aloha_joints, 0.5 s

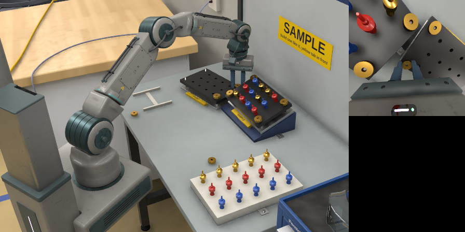R joints 2 53 -19 61 17 68 138, 705 -127 861, 0 1 -100, -37 93 1, 24. Torso joints 434. Base. Camera -667 -939 1782, 64 53 -55, 60 -80 -7
[0.034, 0.930, -0.337, 1.072, 0.301, 1.190, 2.406, 0.22, 0.434, 0.000, 0.000, 0.000]

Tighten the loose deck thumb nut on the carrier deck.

[0.002, 0.938, -0.404, 1.078, 0.361, 1.193, 2.702, 0.00, 0.434, 0.000, 0.000, 0.000]
